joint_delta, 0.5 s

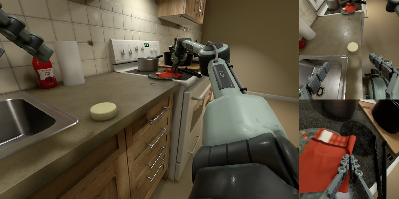R joints -39 111 26 26 -71 55 -17, 477 -945 954, 42 -55 -72, -61 -76 22, 2. L joints 147 22 -106 101 148 -46 172, 428 -154 1102, 17 -68 -71, -97 -24 0, 116. Torso joints 223. Camera 118 -78 1119, 50 -77 -39, -84 -55 0

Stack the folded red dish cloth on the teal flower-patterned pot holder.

R513497494509492500506528
